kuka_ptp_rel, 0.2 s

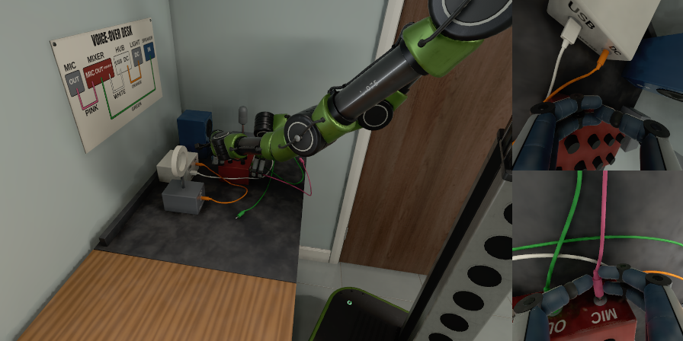R joints -22 23 58 -33 -78 -80, 599 -58 32, 6 17 -98, -35 93 14, 8, tips 0 -14 130, 12 9 131, -12 13 131. L joints -11 34 35 95 -29 73, 760 -4 88, 44 -36 -83, 60 -56 56, 0, tips 0 4 129, 12 -3 130, -12 -1 129. Torso joints 717. Base. Camera 98 792 688, 43 -72 -54, -85 -53 2

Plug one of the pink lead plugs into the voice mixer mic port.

R: GRIP(0.0)
R: SET_thumb({thumb_x 0.0, thumb_y 4.7, thumb_z -2.4})
R: SET_index({index_x 0.0, index_y -0.8, index_z -1.8})
R: SET_middle({middle_x 0.0, middle_y -3.8, middle_z -1.6})
